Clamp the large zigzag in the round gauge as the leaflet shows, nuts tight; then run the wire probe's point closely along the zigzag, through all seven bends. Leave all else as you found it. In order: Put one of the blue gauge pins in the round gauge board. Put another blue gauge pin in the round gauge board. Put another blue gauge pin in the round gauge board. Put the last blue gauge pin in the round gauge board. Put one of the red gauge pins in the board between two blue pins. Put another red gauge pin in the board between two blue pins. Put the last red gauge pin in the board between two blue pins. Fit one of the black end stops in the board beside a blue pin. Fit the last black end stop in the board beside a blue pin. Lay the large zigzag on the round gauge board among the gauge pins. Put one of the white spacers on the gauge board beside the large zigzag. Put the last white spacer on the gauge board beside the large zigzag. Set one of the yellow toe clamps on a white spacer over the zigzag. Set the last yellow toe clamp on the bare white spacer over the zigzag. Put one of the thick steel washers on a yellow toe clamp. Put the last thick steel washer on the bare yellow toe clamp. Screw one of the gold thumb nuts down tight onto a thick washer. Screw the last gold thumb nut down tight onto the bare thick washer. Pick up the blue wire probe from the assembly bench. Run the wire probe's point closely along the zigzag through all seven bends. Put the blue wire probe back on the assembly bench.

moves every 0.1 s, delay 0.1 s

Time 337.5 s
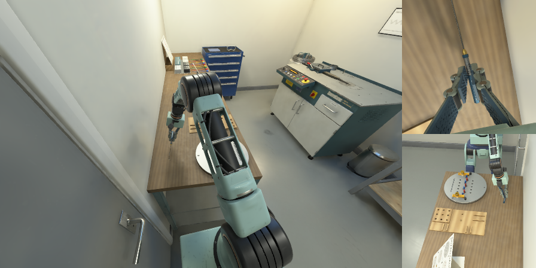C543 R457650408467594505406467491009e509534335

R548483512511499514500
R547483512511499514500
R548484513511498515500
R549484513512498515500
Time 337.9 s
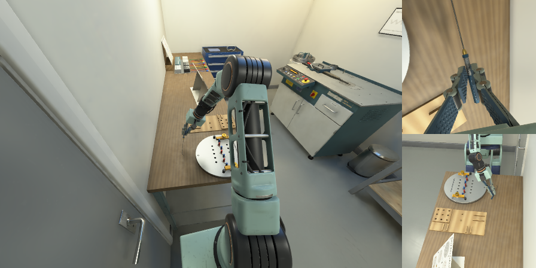C543 R478642413448583521415451481009e536529333

R549485512512498515500
R548485512512498515500
R548485512512498515500
R549486512512499515500
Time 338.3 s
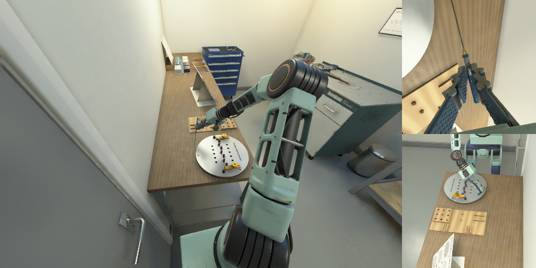C543 R497636418433567531426439471009e558533330

R549486512513499516500
R548487512513498515500
R549487512512498515500
R548487512512499515500
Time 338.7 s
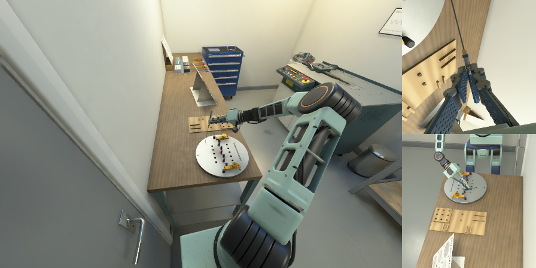C543 R522628425418540541444431455009e583550325

R547488512512499515500
R544489511511499514500
R535492509510499512500
R524495505508499509500
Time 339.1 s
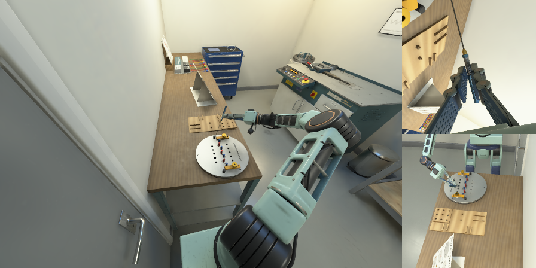C543 R540623429412518544458429444009e592565325

R515500504505500507500
R512504504503500504500
R509509503
R504513501
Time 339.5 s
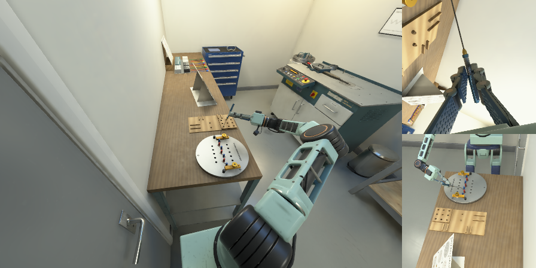C543 R549623431410504544466430437009e594577326

R501512500
R500506500
R500502500
hold
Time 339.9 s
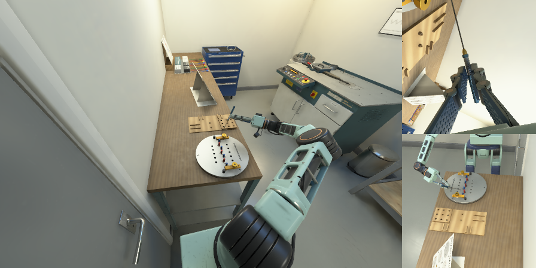C543 R551627431410504544466431437009e594581327

hold
R502500498502501502500
R504500496505501505500
R507501494508501507500
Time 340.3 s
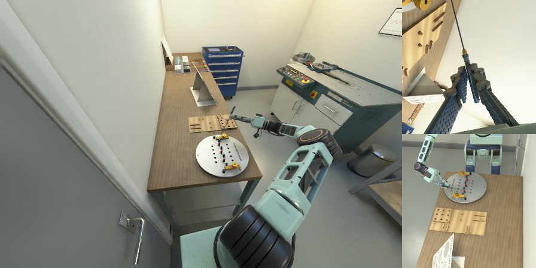C543 R551627431411502545467431436009e594581327

R508501494509501508500
R506502495507501506500
R503503497504500504500
R501509499502500502500
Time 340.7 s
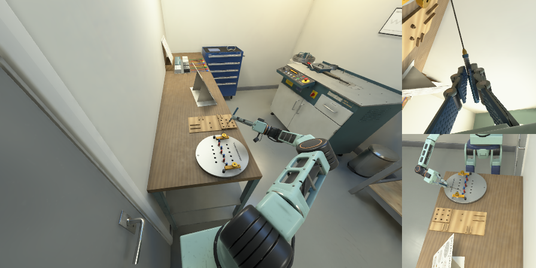C543 R554628428412488545472436429009e596590325

R500515500
R500516500
R499513500
R500509500
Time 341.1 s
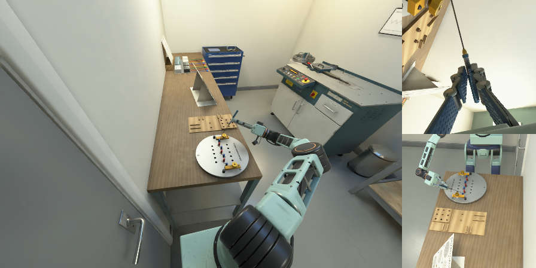C543 R555634428412486545473436428009e595596326

hold
R502501498
R503500495
R502500494
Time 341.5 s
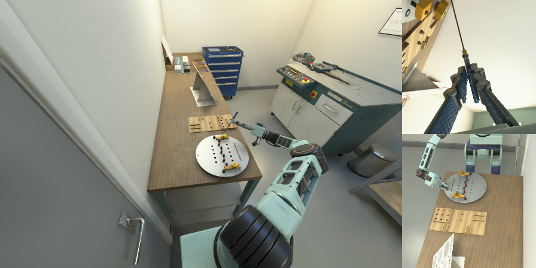C543 R555635428412486545473436428009e595598326

R499500493
R496500494
R494500494
R495499494
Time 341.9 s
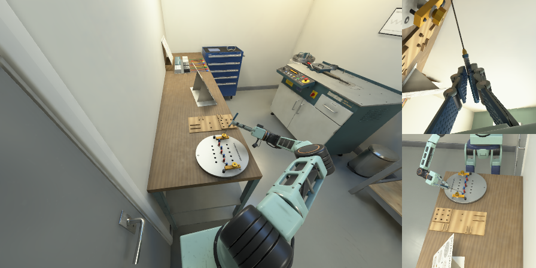C543 R554635425412486545473436428009e597596324

R495499495
R495500495
R495500495
R496500495
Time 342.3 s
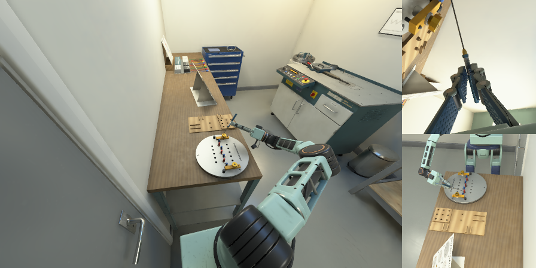C543 R552635423412486545473436428009e599594322

R495500495
R495500495
R495500494
R495500493
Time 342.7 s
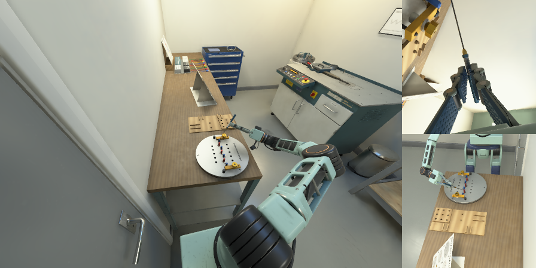C543 R550635420412486545473436428009e600592320

R497500493
R501500494
R503500494
R505500495
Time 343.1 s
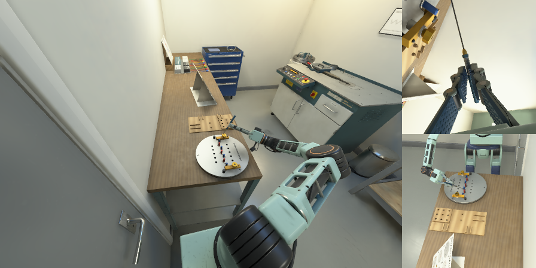C543 R549635417412487545473436428009e602590318

R506500496e500496500
R507500496e500496501
R506500497e501498499
R506500497e502500498
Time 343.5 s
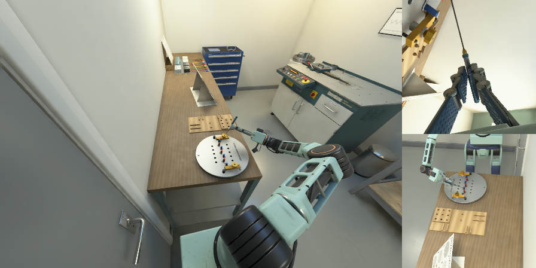C543 R552636415412487545473436428009e602589317

R506500496e503501496
R506500496
R506500496
R506500496
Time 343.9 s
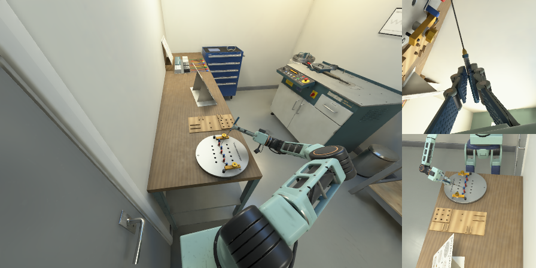C543 R554635414412487545473436428009e603589316

R507499496
R506499495
R504500494
R501500494
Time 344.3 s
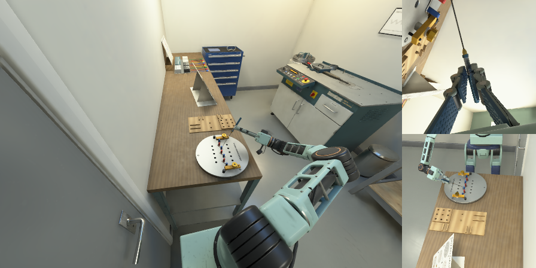C543 R557635412412487545473436428009e604589315

R499500494
R496500494
R494500494
R494500494
